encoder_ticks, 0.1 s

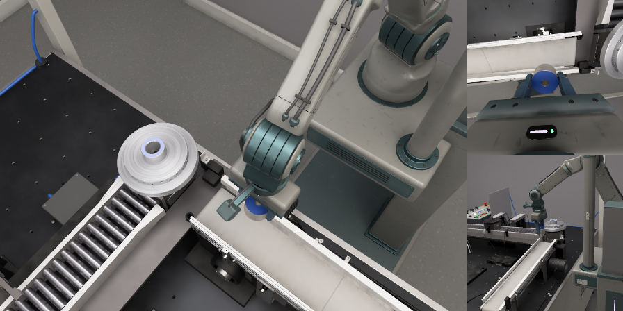R joints -76 24 14 103 -13 54 7, 105 490 315, 9 1 -100, 100 -1 9, 49. Torso joints 530. Camera -67 751 1054, 32 -37 -87, -79 -61 -3
1185,2319,2209,3219,1895,2665,2133,49,530

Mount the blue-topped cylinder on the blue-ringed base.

1207,2303,2211,3195,1904,2704,2101,40,530
